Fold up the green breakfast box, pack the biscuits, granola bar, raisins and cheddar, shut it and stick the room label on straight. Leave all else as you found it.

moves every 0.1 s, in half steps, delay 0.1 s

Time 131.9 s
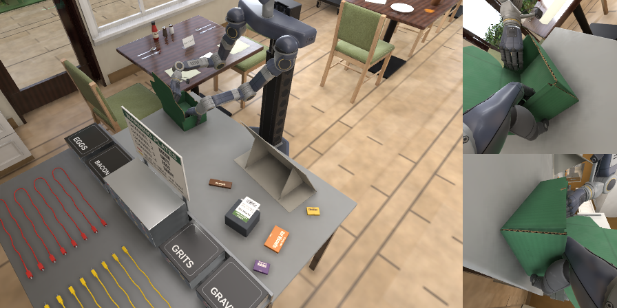C547 R404803636440567456555493417025t515527624i521567625m504567625r487568622l473570609e480780721 L446806594485598491565503424025t516470623i521430625m504429625r487430621l472432609e524772624

L505500491506500505500t501490497i500510498m500507498r500503500l501502500
L505500494505500504500i500511498m500508498
Lt500491498i500511497r500504499l500502500
L501500496t501490497i499511497m500508498r501505499l500502499
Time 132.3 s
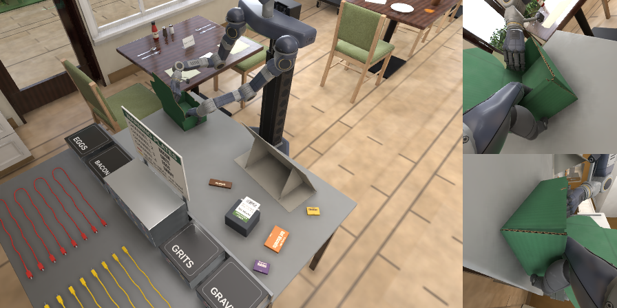C547 R404803636440567456555493417025t515527624i521567625m504567625r487568622l473570609e480780721 L447806594482598495564508424019t516466622i521432625m504431625r487431621l472433610e525773623

Lt501488497i499512497l500503499
Lt501487496i499512497m500508497
Lt501486496i500512497r500504499
Lt501485495i500513496m501508497
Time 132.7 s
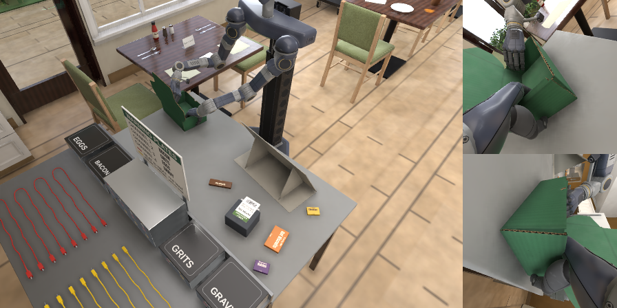C547 R404803635440567456555493417025t515527624i521567625m504567625r487568622l473570609e480780721 L447806594482598495564508424016t516465622i521434625m504433625r488433621l472435609e525773623

Lt501485495m501508497r500504499
Lt501484494i499514496m501509497r500504499
Lt501483494r500504499l500502500
Lt502482493i499514495m500509497r500504499
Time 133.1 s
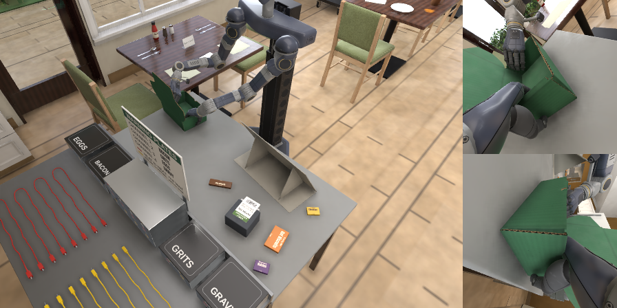C547 R404803636440567456555493417025t515527624i521567625m504567625r487568622l473570609e480780721 L447806593482598495564508424012t516463622i521437625m505435625r488435621l472435609e525773623

Lt502481493i500514495r500504499l500502500
Lt502480492i500515495m500509497r500504499l501503500
Lt502479492r500504499
Lt502478491i499515494m500509496r501504499l500503499
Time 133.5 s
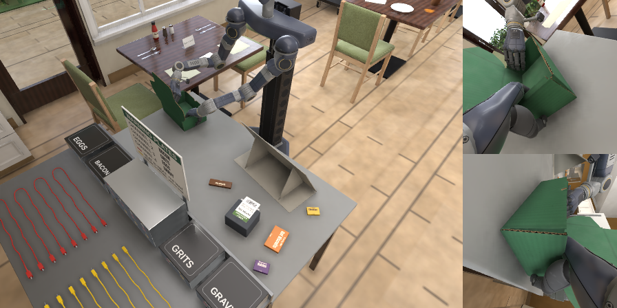C547 R404803636440567455555493417025t515527624i521567625m504567625r487568622l473570609e480780721 L447806593482598495564508424008t516462622i521439624m504438625r487436621l472436609e525773623

Lt503477490i499515494m500509496r501504499l500504499
Lt503476490i499516494m500510496r500504499
Lt503476489r500504499
Lr500504499
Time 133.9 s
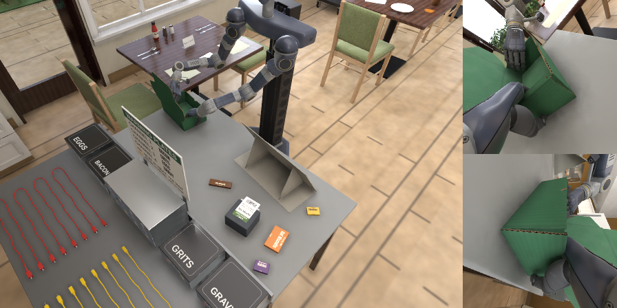C547 R404803636440567455555493417025t515527624i521567625m504567625r487568622l473570609e480780721 L447806593482598495564508424005t516461622i521441624m504440624r488438621l472437609e525773623

hold
L498498506498498499500t502484494i499509497m501505498r500503499l500502500
L494498511489496491500t500496499i500502499m500501499r500501500l500501500
L490498515480494484500t500501500i500499500m500499500r500499500l500499500
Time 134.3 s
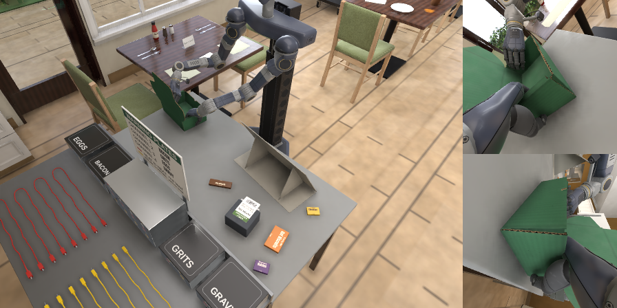C547 R404803635440567455555493417025t515527624i521567625m504567625r487568622l473570609e479780721 L447806593485599491566503425006t515462622i521441625m504440625r488438621l472438609e525773623

L490496515473492479500t500501500i500498500m500498500r500497500l500497500
L493496512476494479500t501493499i500502500m500501500r500499501l500504500
L496498505486496489500t503478493i499509497m500505499r500501500
L500500500495498496500t505465484i499516494m500508497r500503499
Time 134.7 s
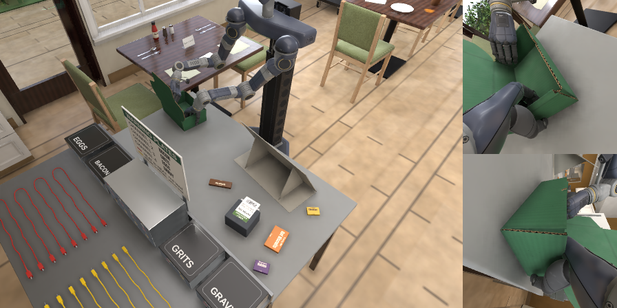C547 R404803636440567455555493417025t515527624i521567625m504567625r487568622l473570609e480780721 L446805594499597476568483428012t515467624i521440625m504439625r488436621l472439609e523771625

L500500503t505465483i499515494m500508497r500504499
L499498504502502501500i499514494m501508497l501502500
L500496503509502507500e502500504
L503496500516504512500r500503499l501503499
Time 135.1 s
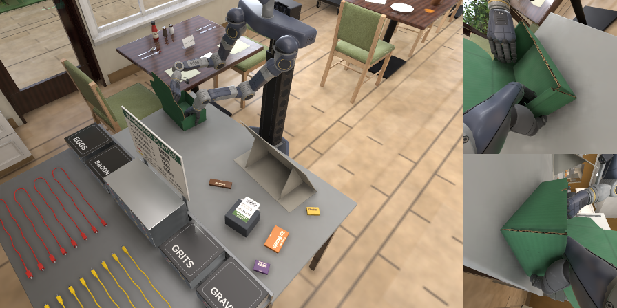C547 R404803636441567455555493417025t515527624i521567625m504567625r487568622l473570609e479780721 L447805593497598478568486428004t515461623i520443624m504441625r487439621l472441610e523771625

L504496498516504515500t505470484
L505498497516504515500
L505498497517502514500
L504496495514502511500
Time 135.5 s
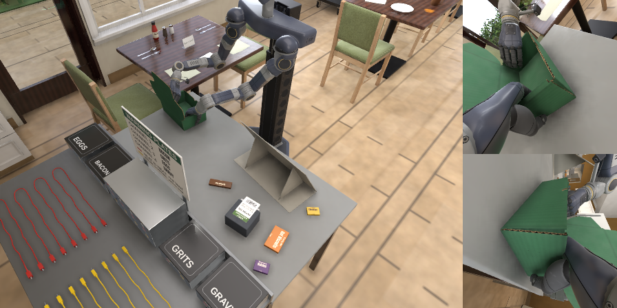C547 R404803636441567455555493417025t515527624i521567625m504567625r487568622l473570609e479780722 L447805593486599490566502425003t515460622i520442624m505441625r487439621l472439610e524772624

L504498495508500509500
L502500497505498507500t504472486i500516494m500508496r501504499
hold
hold
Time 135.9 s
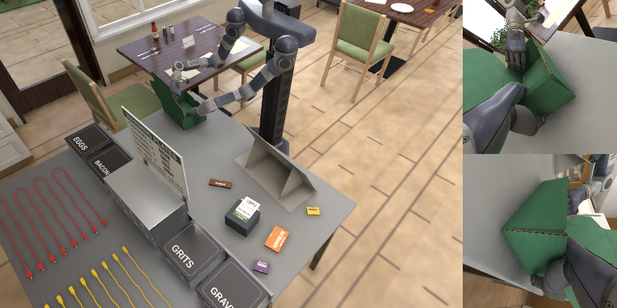C547 R404803636441567455555493417025t515527624i521567625m504567625r487568622l473570609e479780722 L448805593482598495565508424003t515459622i521442625m504440625r487438621l472438610e525773623

hold
L497502500497498498500
L496506502492496494500
L496508505489496491500
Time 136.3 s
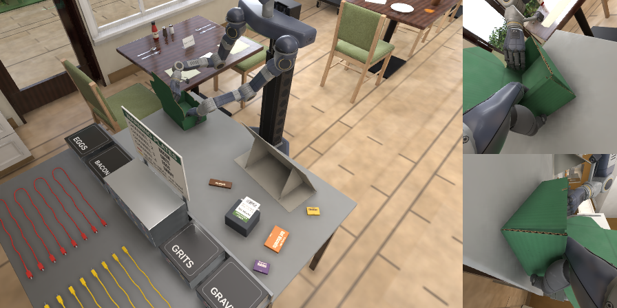C547 R404803636441567455555493417025t515527624i521567625m504567625r487568622l473570609e479780721 L448806593485599492565504424003t515460622i521442625m504440625r488439621l473438610e525772623

L496510505487496490500
L498508503489496491500
L499506502492496494500
L499506502
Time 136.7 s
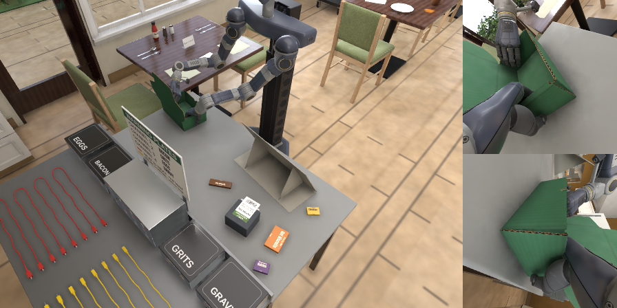C547 R404803636440567455555493417025t515527624i521567625m504567625r487568622l473570609e479780721 L447806593491598484567494426004t515460623i521443625m504441625r488440621l473440609e524772624

Lt503478490i499511495m500506497r500503499l500502500
L500504500502500501500t501492497i500504498m500502499r500501500l500501500
L501500498503500505500t500501500i500499500m500499500r500499500l500499500
L501498498504500508500t500502500i500498500m500498500r500497500l500498500
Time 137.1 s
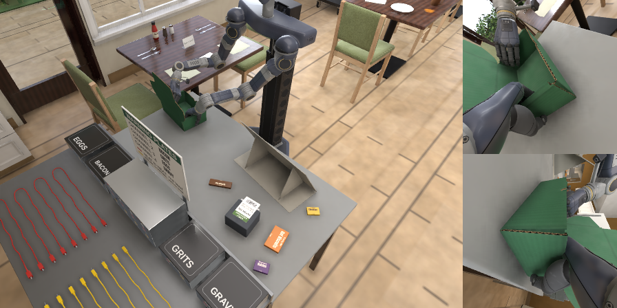C547 R404803636440567455555493417025t515527624i521567625m504567625r487568622l473570609e479780721 L447806593491598484567494426005t515462623i521442624m504440625r488439621l473440609e524772624

L500496497503500512500t500503500i500497500m500497500r500496500l500498500
L500496497500502513500t500503500i500496500m500496500r500496500l500498500
L500496497500502510500t500511500i500490500m500490500r500492500l500490500
L500498497t500511501i500489500m500489500r500494500l500490499
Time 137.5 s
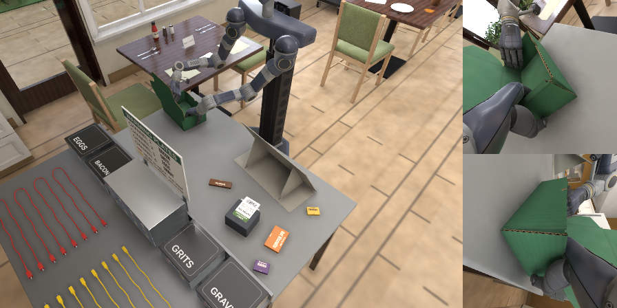C547 R404803636440567455555493417025t515527624i521567625m504567625r487568622l473570609e479780721 L447806593482597486566501425014t515466623i521437625m504435625r488435621l473436610e527774624

L500500497499500502500i500491500m500493500l500490499
L500500500i500495500m500499500l500497500
Li500501500m500503500r500501500
Li500504500l500502500
